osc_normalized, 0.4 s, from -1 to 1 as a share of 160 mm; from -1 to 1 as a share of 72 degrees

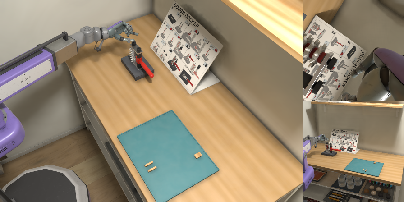R 816 -42 206, 43 -89 -16, 90 43 3, 18, tips 15 22 122, 15 73 123, 6 36 87, -9 32 78, -18 32 70. Base. Camera 27 -942 1172, 45 44 -78, 70 -71 0

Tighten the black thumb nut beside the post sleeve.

[-0.013, -0.028, 0.019, -0.005, -0.003, 0.137, 0.63, 0.000, 0.000, 0.000, 0.000, 0.000, 0.000, 0.000, 0.000, 0.000, 0.000, 0.000, 0.000, 0.000, 0.000, 0.000, 0.000, 0.000, 0.000]
